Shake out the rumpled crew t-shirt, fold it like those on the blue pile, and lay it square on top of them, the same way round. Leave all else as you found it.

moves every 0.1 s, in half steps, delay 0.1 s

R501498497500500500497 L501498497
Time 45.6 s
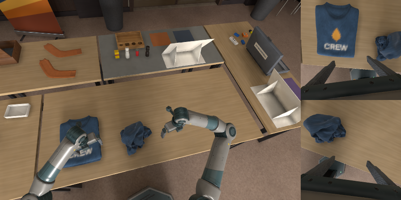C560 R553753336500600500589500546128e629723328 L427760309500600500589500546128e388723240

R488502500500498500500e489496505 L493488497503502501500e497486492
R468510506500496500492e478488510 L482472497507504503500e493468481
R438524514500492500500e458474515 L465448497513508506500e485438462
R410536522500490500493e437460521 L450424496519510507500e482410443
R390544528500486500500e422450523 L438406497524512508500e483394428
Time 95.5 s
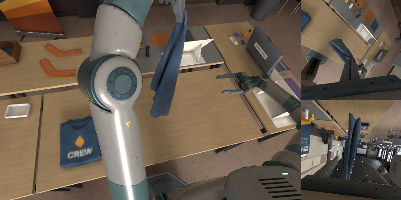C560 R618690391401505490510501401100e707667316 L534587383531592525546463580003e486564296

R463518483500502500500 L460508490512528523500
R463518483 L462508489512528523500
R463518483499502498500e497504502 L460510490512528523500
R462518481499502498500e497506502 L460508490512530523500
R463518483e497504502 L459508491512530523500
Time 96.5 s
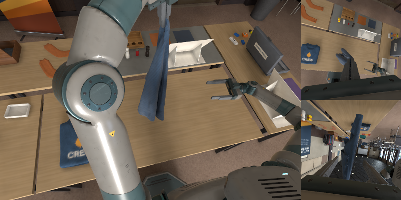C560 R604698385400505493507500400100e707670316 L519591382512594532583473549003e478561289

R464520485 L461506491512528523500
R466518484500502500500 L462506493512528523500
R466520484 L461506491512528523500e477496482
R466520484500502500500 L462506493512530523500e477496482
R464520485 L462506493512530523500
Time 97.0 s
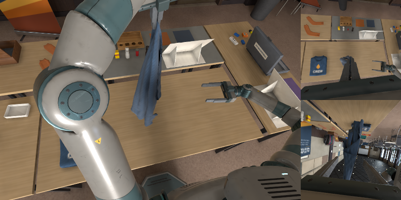C560 R598702383400505494506500400100e706673316 L512593381504592538594484530003e472560285

R463518483502502499500 L461504494512528523500
R463516483 L462504493512528523500
R469514484500502500500 L468502494510524520500
R475510487500502500500 L475502495508520516500
R485506491
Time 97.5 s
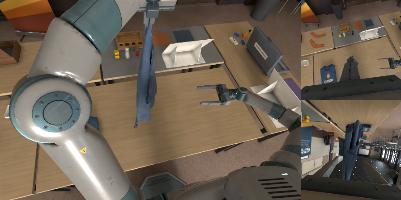C560 R591706380400505495505500400100e704675317 L505594381498589545599497510003e466560280

L492500495
hold
hold
R498498497
hold
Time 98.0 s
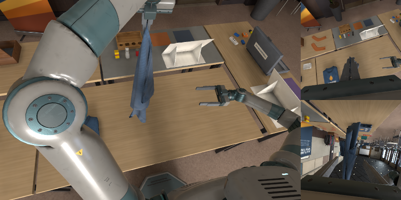C560 R590707380400505495505500400100e704676317 L504595381497588547600500507003e464560279

hold
hold
L497498495
L496498493
hold
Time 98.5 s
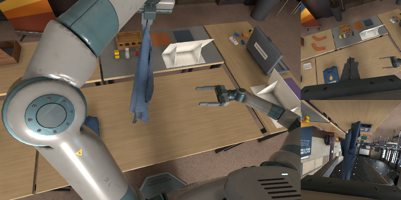C560 R590707380400505495505500400100e704676317 L504595381497588547600500507003e464560279

hold
hold
hold
hold
hold
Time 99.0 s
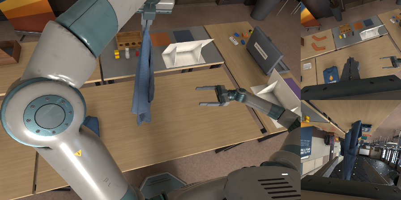C560 R590707380400505495505500400100e704676317 L503595380497588547600500507003e464560279

hold
hold
hold
hold
hold
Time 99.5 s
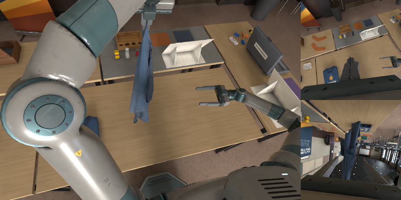C560 R590707380400505495505500400100e704676317 L503595380497588547600500507003e464560279

hold
hold
hold
hold
hold
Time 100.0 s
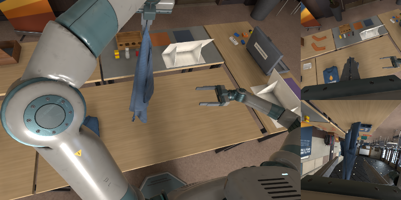C560 R590707380400505495505500400100e704676317 L503595380497588547600500507003e464560279

hold
hold
hold
hold
hold
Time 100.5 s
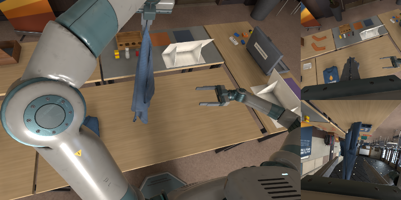C560 R590707380400505495505500400100e704676317 L503595380497588547600500507003e464560279

hold
hold
hold
hold
hold
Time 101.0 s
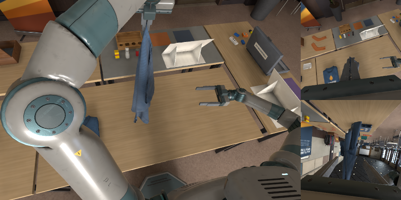C560 R590707380400505495505500400100e704676317 L503595380497588547600500507003e464560279

hold
hold
hold
hold
hold
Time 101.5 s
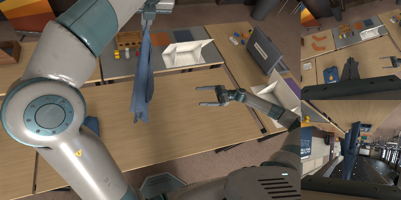C560 R590707380400505495505500400100e704676317 L503595380497588547600500507003e464560279

hold
hold
hold
hold
hold
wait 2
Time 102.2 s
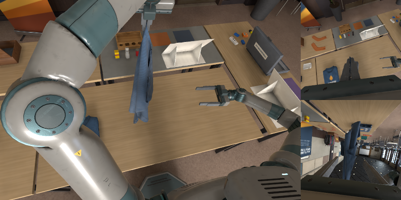C560 R590707380400505495505500400100e704676317 L503595380497588547600500507003e464560279

hold
hold
hold
hold
hold
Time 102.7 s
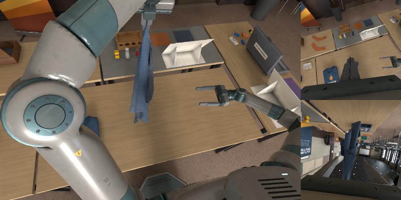C560 R590707380400505495505500400100e704676317 L503595380497588547600500507003e464560279

hold
hold
hold
hold
hold
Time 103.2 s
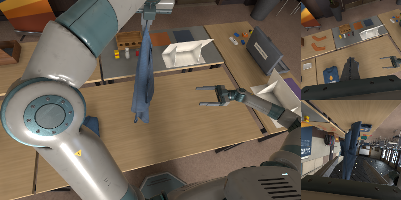C560 R590707380400505495505500400100e704676317 L503595380497588547600500507003e464560279

hold
hold
hold
hold
hold
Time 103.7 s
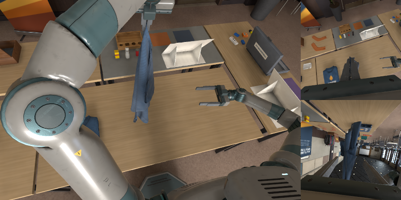C560 R590707380400505495505500400100e704676317 L503595380497588547600500507003e464560279

hold
hold
hold
hold
hold
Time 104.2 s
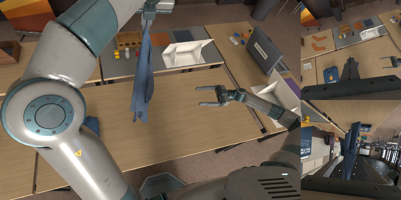C560 R590707380400505495505500400100e704676317 L503595380497588547600500507003e464560279

hold
hold
hold
hold
hold
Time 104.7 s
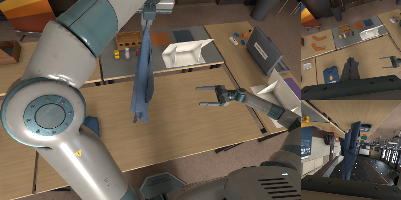C560 R590707380400505495505500400100e704676317 L503595380497588547600500507003e464560279

hold
hold
hold
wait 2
R491494496499502498503 L498498497501496502500
R482490495501506497495 L497498499501490502500
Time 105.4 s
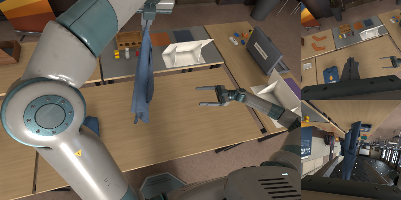C560 R590707380400505495505500400100e704676317 L503595380497588547600500507003e464560279

R471486492500510496500 L497498502501484502500
R462482493500514496497 L496498505500478500500
R457480492498516494500 L497498507502474499500
R454478491498516494497 L495496508502472499500
R453478490498516494500 L495496508500472500500
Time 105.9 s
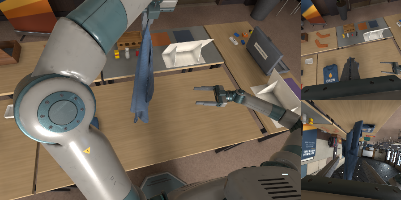C560 R584704379400508503497499400089e705675316 L503595382491588546598500520003e467559280

R453478490498516494496e498486508 L495496508500470500500
R453478490498516494500 L495496508500470500500
R453478490498516494497 L496498509501470502500
R453478490500516493500 L495498508501470502500
R451478491500516493497 L495498508501472502500e535510532
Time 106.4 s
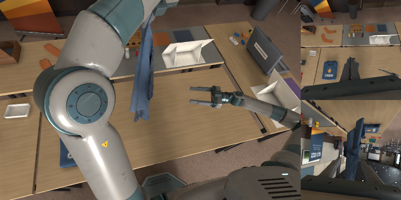C560 R574700378402512514486498401082e705672317 L503595385482588543592500539003e475558282

R452478492498516494500 L495498508502472499500
R452478492498516494496 L494498509502472499500
R452478492498516494500 L494498509502470499500
R451478491500516493497 L497498507500470500500
R453478490498516494500 L497498507500470500500
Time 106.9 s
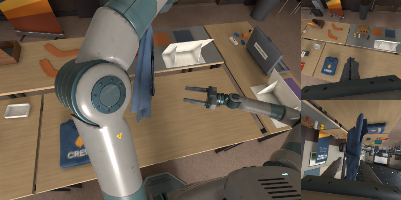C560 R565697377404517524475498403072e703668321 L502595387474588539583499556003e481559287

R453478490498516494497 L499498506501470502500
R454478491498516494500 L497498507501470502500
R454478491500516493496 L496496505501472502500
R454476491500516493500 L494496506500472500500
R454476491497516492497 L496496505500472500500
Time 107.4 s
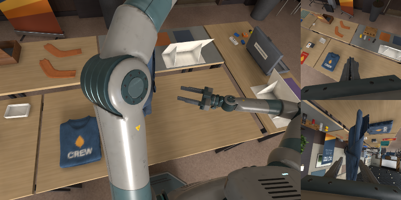C560 R556693376409521535464499407065e698660329 L502595389466588533570500572003e490561292

R454476491497516492500 L497498507500470500500
R457478492497516492500 L497498507500472500500
R463482490498514494500 L498498504501474502500
R470484491500510496500 L498498501501480502500
R480490491501506497500
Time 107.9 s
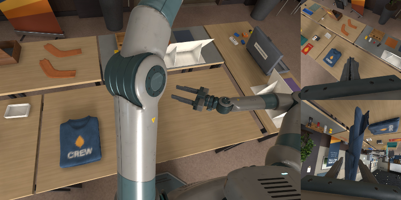C560 R548689375414525544455499411062e689653339 L502594391461588526555500583003e499565299

R488492493501504497503
R494496494
R495496496500500500495 L497498495
R498498497500500500500
hold
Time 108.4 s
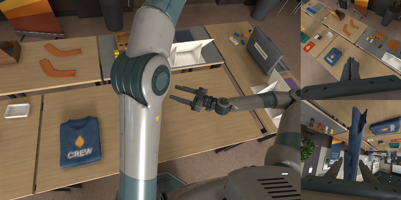C560 R546688374415526546453500412060e686652342 L502594392459588525552500585003e501566300

hold
R498498497
hold
hold
hold
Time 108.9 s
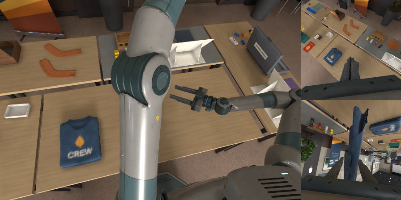C560 R546688374415526546453500412060e686652342 L502594392459588525552500585003e501566300

hold
hold
hold
hold
hold
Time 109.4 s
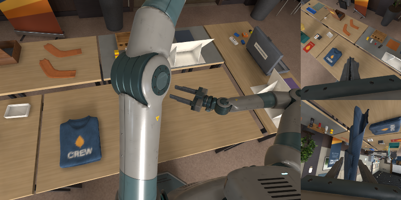C560 R546688374415526546453500412060e686652342 L502594392459588525552500585003e501566300

hold
hold
hold
hold
hold
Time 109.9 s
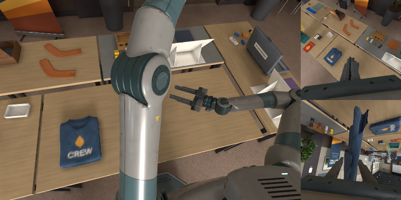C560 R546688374415526546453500412060e686652342 L502594392459588525552500585003e501566300

hold
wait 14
R496498498500500500503
R489498502500504500500
R480498506500508500493
R465500513500514500500
